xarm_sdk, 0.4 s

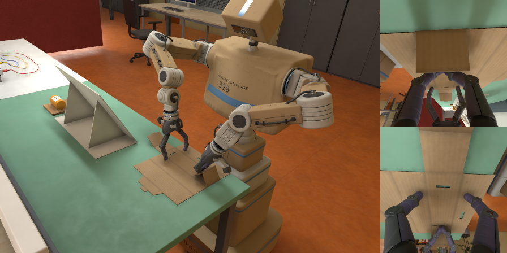R 403 -34 18, -1 21 -98, -100 2 1, 85, tips 0 -51 146, 0 51 147. L 407 113 23, -1 -46 -89, 100 -2 0, 0, tips 0 5 145, 0 -5 146. Base. Camera 1053 690 695, -61 -62 -49, -73 68 6
right.set_servo_cartesian([403.4, -34.2, 18.4, 179.4, 12.2, -91.0])
right.set_gripper_position(572)
right.move_thumb(0.0, -50.9, 145.9)
right.move_index(0.0, 50.5, 146.6)
left.set_servo_cartesian([407.2, 112.8, 23.2, 179.8, 27.6, 88.7])
left.set_gripper_position(0)
left.move_thumb(0.0, 5.4, 145.3)
left.move_index(0.0, -4.7, 146.2)
base.move(0.0, 0.0, 0.0)

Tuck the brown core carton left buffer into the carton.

right.set_servo_cartesian([402.5, -34.4, 7.3, 179.9, 12.0, -91.0])
right.set_gripper_position(471)
right.move_thumb(0.0, -49.9, 147.0)
right.move_index(0.0, 42.5, 147.6)
left.set_servo_cartesian([406.4, 144.0, 21.5, 179.8, 22.0, 88.7])
left.move_thumb(0.0, -20.5, 129.3)
left.move_index(0.0, 32.2, 119.2)
